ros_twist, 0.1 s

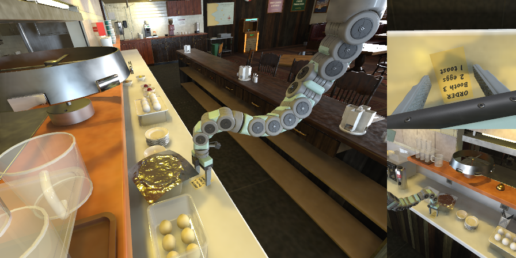R 628 -118 1024, 0 0 -100, -21 98 0, 82. Base. Camera 855 525 1713, -25 -82 -51, -94 32 -6

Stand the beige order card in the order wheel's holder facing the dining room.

twist: {linear: {x: 0.000, y: 0.006, z: -0.029}, angular: {x: 0.00, y: 0.00, z: 0.00}}
gripper: {position: 0.082}
cmd_vel: {linear: {x: 0.000, y: 0.000}, angular: {z: 0.00}}
